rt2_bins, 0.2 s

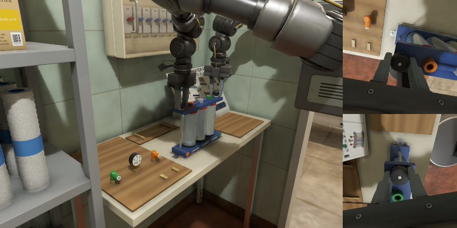R 503 -59 205, 0 0 -100, -96 -27 0, 30. L 511 185 204, 0 0 -100, -4 -100 0, 31. Base. Camera -16 883 481, 60 -73 -34, -77 -64 1

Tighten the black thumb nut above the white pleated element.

0 128 128 128 128 128 128 207 128 128 128 128 128 128 207 128 128 128
